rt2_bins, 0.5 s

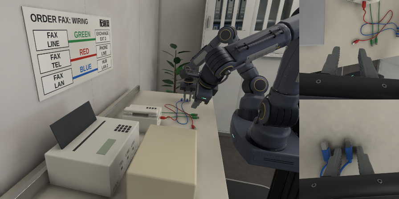R 446 -329 16, -1 0 -100, -100 -2 1, 26. L 383 280 227, 27 -55 -79, 1 -82 58, 33. Base. Camera 373 1021 492, 24 -91 -34, -97 -26 2

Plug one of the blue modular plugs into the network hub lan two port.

0 128 128 128 128 128 128 211 128 128 128 128 128 128 179 128 128 128
